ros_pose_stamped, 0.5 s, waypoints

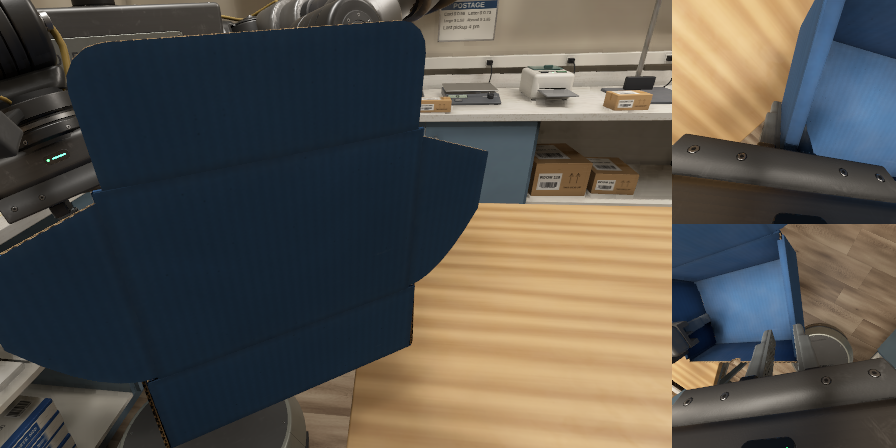R 493 -76 208, 26 22 -94, -4 -97 -23, 24. L 546 164 98, 21 -2 -98, -10 -99 0, 9. Base. Camera 884 -85 413, -75 47 -46, 54 84 -4
right_pose: {position: {x: 0.4931, y: -0.0761, z: 0.2076}, orientation: {x: -0.985, y: 0.034, z: -0.127, w: 0.114}}
right_gripper: {position: 0.0242}
left_pose: {position: {x: 0.5460, y: 0.1642, z: 0.0975}, orientation: {x: 0.993, y: -0.050, z: 0.104, w: 0.004}}
left_gripper: {position: 0.0089}
base: {forward: 0.0000, left: 0.0000, turn_left: 0.000}

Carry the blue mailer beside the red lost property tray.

right_pose: {position: {x: 0.4925, y: -0.0761, z: 0.2078}, orientation: {x: -0.985, y: 0.034, z: -0.127, w: 0.113}}
left_pose: {position: {x: 0.5455, y: 0.1643, z: 0.0982}, orientation: {x: 0.993, y: -0.050, z: 0.106, w: 0.006}}
left_gripper: {position: 0.0007}
base: {forward: -0.0001, left: 0.0000, turn_left: -0.283}
